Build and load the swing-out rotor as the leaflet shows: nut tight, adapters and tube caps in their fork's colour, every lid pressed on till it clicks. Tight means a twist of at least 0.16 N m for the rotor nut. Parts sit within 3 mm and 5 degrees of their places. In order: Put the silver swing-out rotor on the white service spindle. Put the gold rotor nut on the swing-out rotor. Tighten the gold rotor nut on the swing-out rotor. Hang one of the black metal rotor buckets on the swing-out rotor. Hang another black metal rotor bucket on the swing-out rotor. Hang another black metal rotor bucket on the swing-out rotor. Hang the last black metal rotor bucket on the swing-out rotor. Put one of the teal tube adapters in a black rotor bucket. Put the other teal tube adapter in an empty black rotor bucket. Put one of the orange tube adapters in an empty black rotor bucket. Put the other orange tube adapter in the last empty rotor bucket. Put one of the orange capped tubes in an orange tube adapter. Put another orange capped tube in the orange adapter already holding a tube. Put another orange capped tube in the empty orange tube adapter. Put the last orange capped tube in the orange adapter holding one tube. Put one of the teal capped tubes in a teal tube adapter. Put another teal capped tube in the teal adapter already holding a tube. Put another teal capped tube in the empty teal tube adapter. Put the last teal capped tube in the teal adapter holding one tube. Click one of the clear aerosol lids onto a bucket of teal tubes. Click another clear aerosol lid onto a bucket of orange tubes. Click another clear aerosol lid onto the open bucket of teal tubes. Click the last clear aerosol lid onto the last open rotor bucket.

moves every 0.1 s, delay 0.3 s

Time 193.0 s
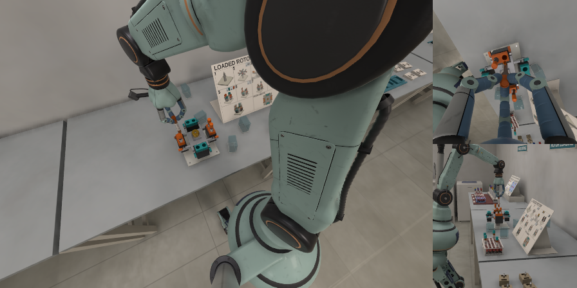C560 R461608337501600500538499592010t500486646i511506645m489506645e522512285

hold
hold
hold
hold
hold
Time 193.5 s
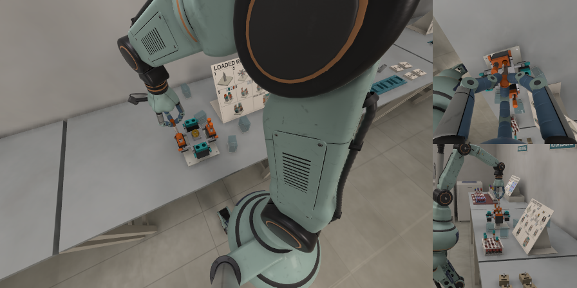C560 R460610337500600500538500592010t500486646i511506645m489506645e521513285

Rm512491492
R501502500
R501504500
R501505500
R500505500
R500506500
R500506500
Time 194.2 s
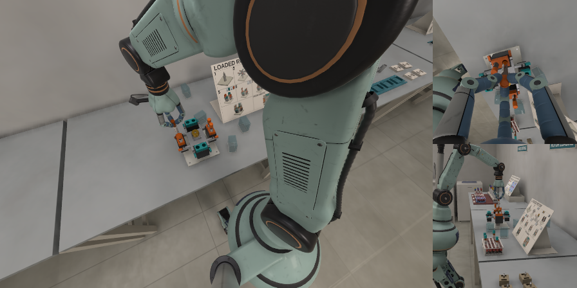C560 R460611337500600500538500592010t500486646i511506645m489506645e521513285

R500506500
R500505500
R500505500
R500506500
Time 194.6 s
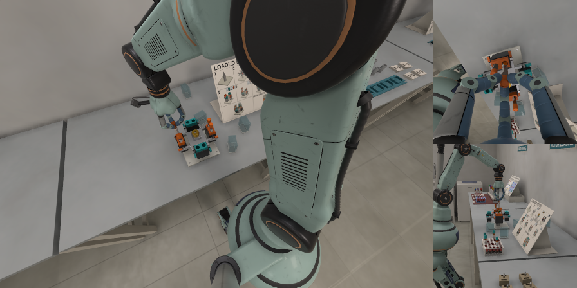C560 R460613337500600500538500592010t500486646i511506645m489506645e520513286

R500506500
R501505500
R501505500
R500506500
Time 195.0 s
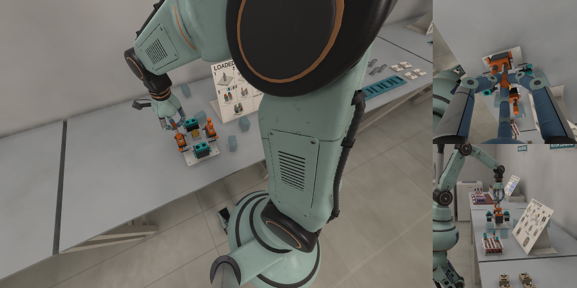C560 R460616337500600500538500592010t500486646i511506645m489506645e519514287

R500506500
R500505500
R500505500
R500506500
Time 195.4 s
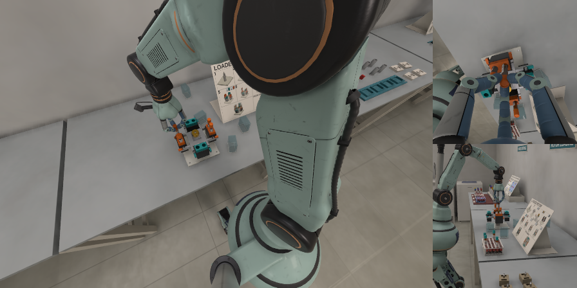C560 R460619337500600500538500592010t500486646i511506645m489506645e518514287

R500506500
R500506500
R500505500
R500505500
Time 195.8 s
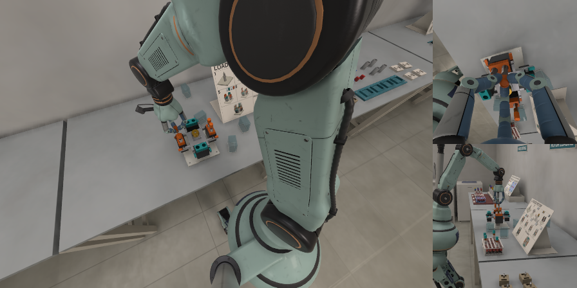C560 R460621337500600500538500592010t500486646i511506645m489506645e518515288

R500506500t500512494i489491493
R500506500
R500505500
R500505500
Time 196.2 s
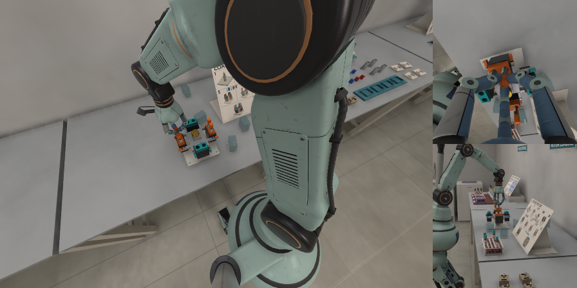C560 R460623337500600500538500592010t500486646i511506645m489506645e517515289

hold
hold
R500500500
hold
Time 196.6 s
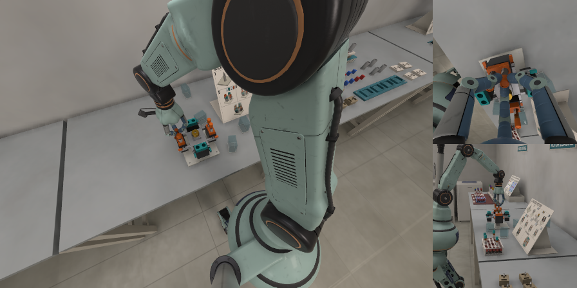C560 R460625337500600500538500592010t500486646i512506645m489506645e516516289

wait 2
Rm511490493
hold
Rt500507496i494495496m506495496
R500499500t500501500i499499500m501500500
R500498500t500498500i502501500m499501500
R500498500t500496500i503502500m497502500
R500497500t500495500i505503500m495503500
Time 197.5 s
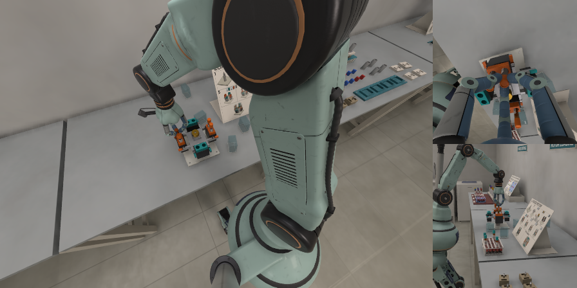C560 R460625337500600500538500592012t500485646i512507645m488506646e516516289

R500496500t500495500i505503500m494504500
R500491500i504503501
R501481500
R510476502499501501500m499501501
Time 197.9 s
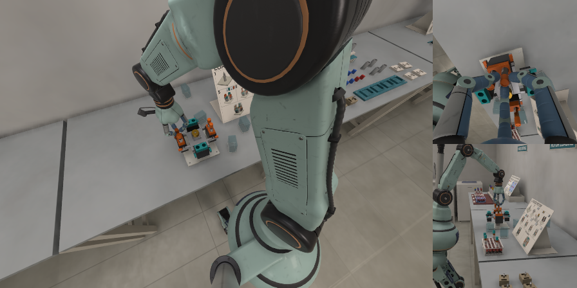C560 R460624337500600500538500592022t500480646i517509646m484509646e517515289

R527477506499503501500
R543483509499505500500
R553492511499506500500
R558500512499506500500
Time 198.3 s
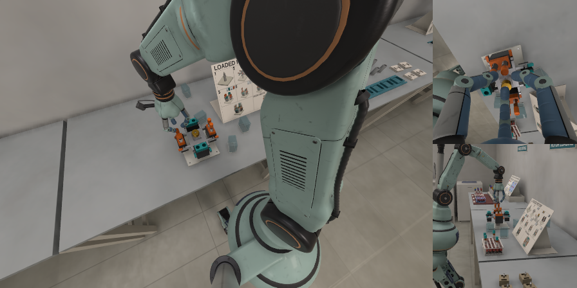C560 R466614338499600499540501592027t500478646i519511646m481511647e523512285

R559505512499506500500
R558507512500506500500
R558507512500506500500
R559507512500507499500
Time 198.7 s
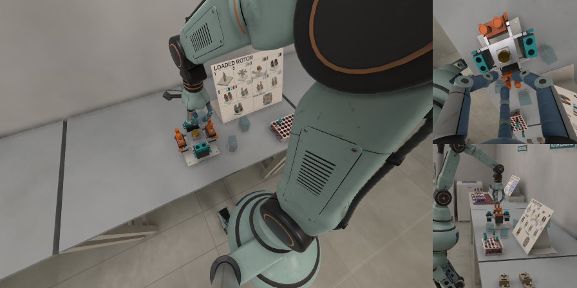C560 R490613343498600498548503587027t500478646i519511646m481511647e534508281

R559508512501508498500
R559509513502508497500
R558510514502507497500
R558511514501507498500
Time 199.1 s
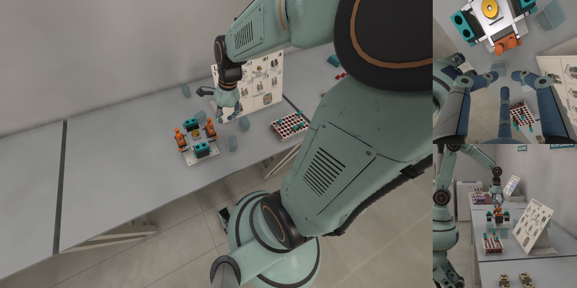C560 R516616348497600498557503582027t500478646i519511646m481511647e539507278

R559511514501507498500
R559512515500506498500
R557512515500506499500
R556513514500506499500
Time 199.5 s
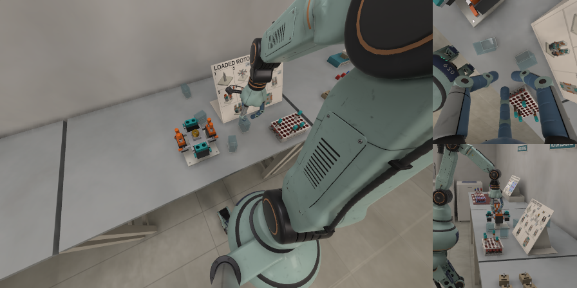C560 R541621353499600500566501575027t500478646i519511646m481511647e542508282

R557515514500506499500
R554518514500506499500
R544521512500505499500
R532521508500504499500
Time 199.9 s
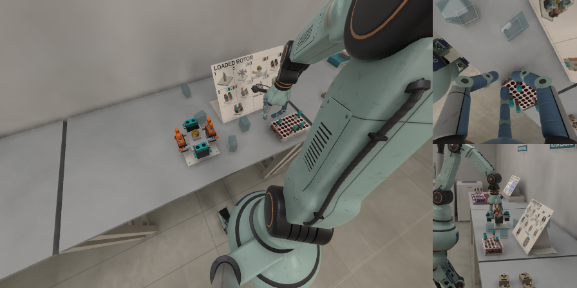C560 R567626359499600500572501569027t500478646i519511646m481511647e549511292

R519519505
R509514502
R503507501
hold
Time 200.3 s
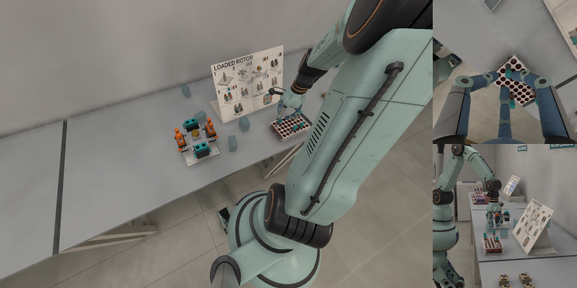C560 R581635363498600499576502564027t500478646i519511646m481511647e556516302

hold
hold
hold
R499503502500501499500
R499507503501501499500
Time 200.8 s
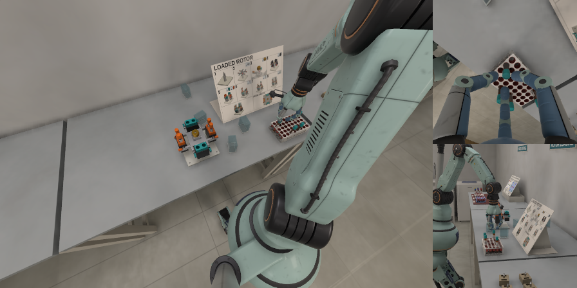C560 R582637363499600500576501565027t500478646i519511646m481511647e556517303

R500510502
R500511501
R500510500
R500507500
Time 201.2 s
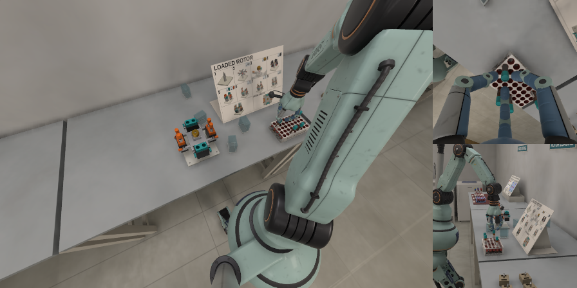C560 R582639364500600500577500564027t500478646i519511646m481511647e557518304

R500503500
hold
hold
R500500500t500505501i495497500m505497500
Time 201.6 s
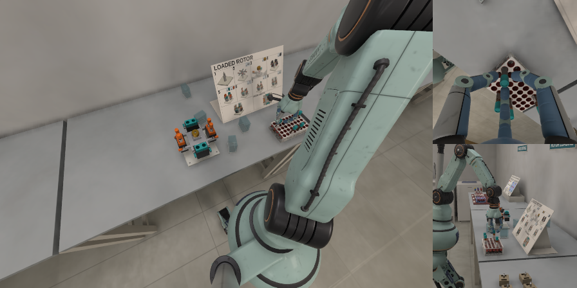C560 R582642364500600500577500564027t500478646i519511646m481511647e557519306

Rt500510501i492495500
Rt500504500i496497500m505497500
Rt500505500i496497500m505497500
Rt500503499i497498499m503498499
Rt500509496i491495495m509495495
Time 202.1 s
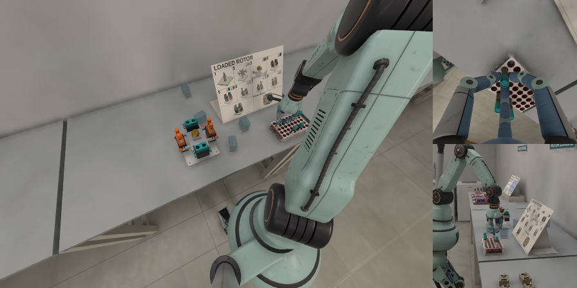C560 R582642364500600500577500564016t500485647i514508647m485509647e557519306

Rt500512494i485492491m514492491
Rt500512493i485492490m515491490
R500498500t500512494i485492491
R500488500
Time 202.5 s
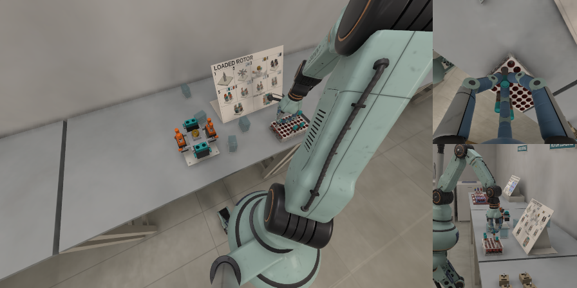C560 R582642364500600500577500564011t500487646i512507646m487508647e557519306

R499476500500499500500m515491491
R496464498500493500500
R490457496500486500500
R475460490500476500500
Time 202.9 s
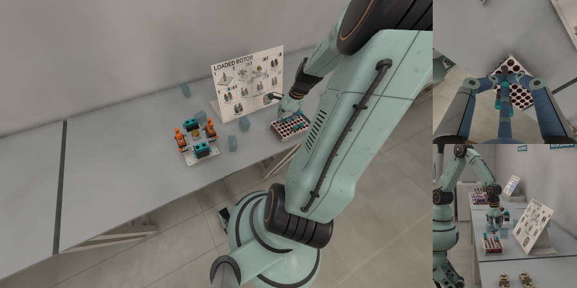C560 R582637364500600500576500564010t500488646i511506646m488507646e556517303

R460468483499467500500
R451473480499463500500
R448477479500463500500
R447480478500463500500
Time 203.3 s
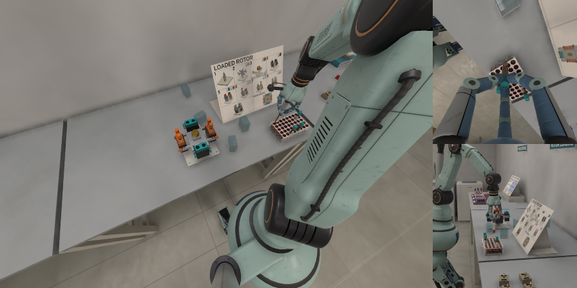C560 R571620359500600501550499587010t500488646i511506646m488507646e549510289

R447481477499464500500
R446482477499464501500
R447484478499464501500
R446486478499463501500
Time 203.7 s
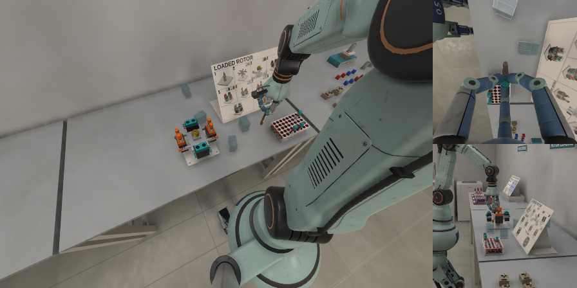C560 R548611350502600501496499600010t500488646i511507646m488507646e543506273

R446488478499464501500
R444490476498463501500
R444493476498463501500
R444498476499462501500
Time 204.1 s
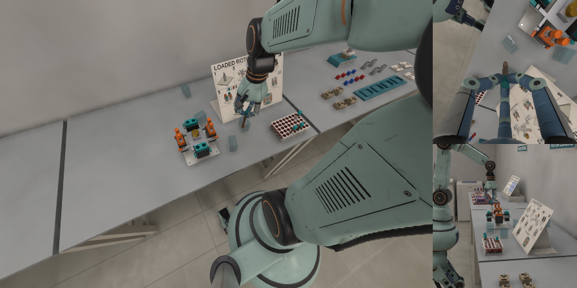C560 R525604341501600501445500583010t500488646i511507646m488507646e544504263

R446503477499463502500
R452509480498468502500
R460514483499474501500
R474517489499483501500
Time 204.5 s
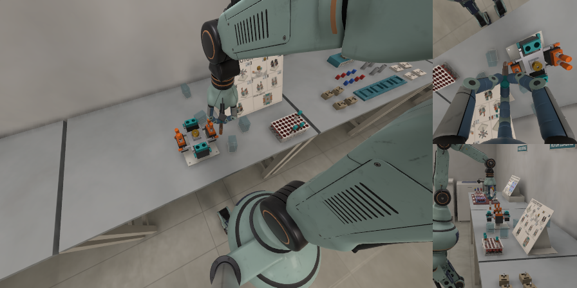C560 R501602331501600501409501541010t500488646i511507646m487507646e544505264

R487517494499491501500
R496511498
Rt500512494i486492492m515492491
R499500500500500501500
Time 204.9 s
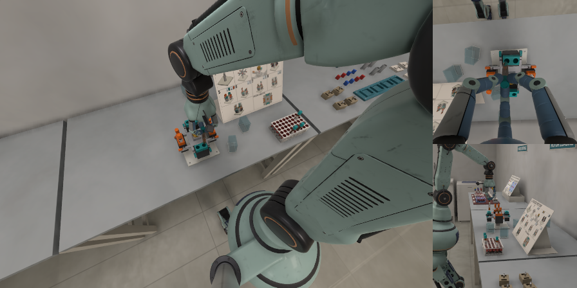C560 R489609325501600500401501514010t500488646i511507646m487507646e540505269

hold
hold
hold
hold
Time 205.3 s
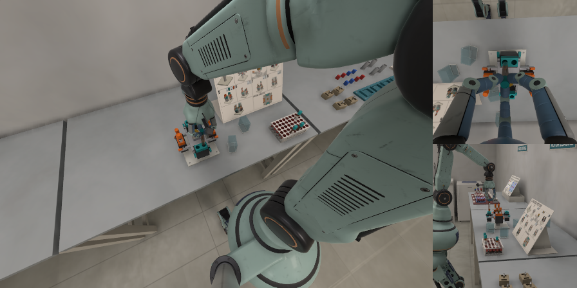C560 R488610325500600499401500514010t500488646i511507646m488507646e540505269

R501500500
R501501500
R501501500
R501502500
R500503500
R500504500
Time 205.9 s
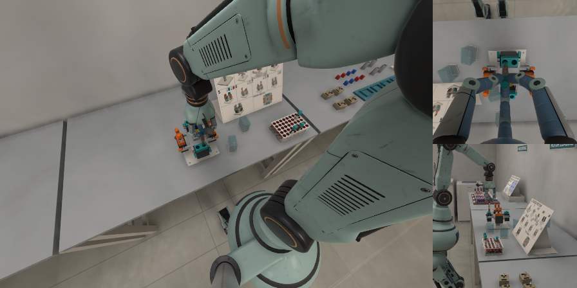C560 R488610325500600499401500514010t500488646i511507646m488507646e540505269

R500505500
R500506500
R500506500
R500506500
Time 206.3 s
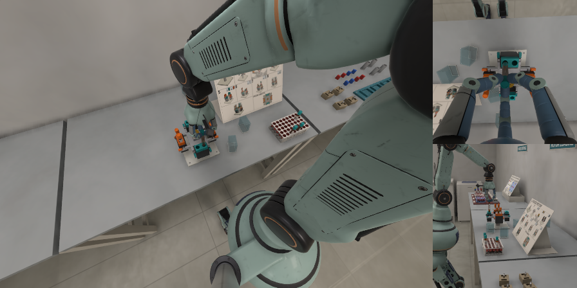C560 R489611325500600499401500514010t500488646i511507646m488507646e540505270

R500506500
R500505500
R500505500
R500505500
